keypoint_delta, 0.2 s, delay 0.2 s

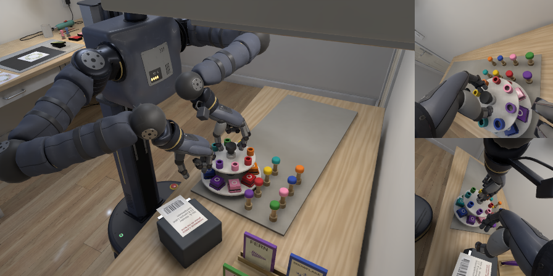R -54 531 612, 0 100 0, 83 0 55, 32, tips 15 23 124, 24 70 125, 7 71 125, -10 40 66, -21 39 59. L 46 544 731, 0 100 0, -99 0 -16, 41, tips 15 -19 124, 23 -75 126, 6 -74 126, -10 -40 66, -22 -40 59. Base. Camera 1479, -2 58 82, 100 4 0

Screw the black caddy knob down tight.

R500500500496500498504500502t500500500i500500500m500501501r500500500l500500500 L500500500514500502486500497t500493500i500509500m500509500r500500500l500500499 B500500500
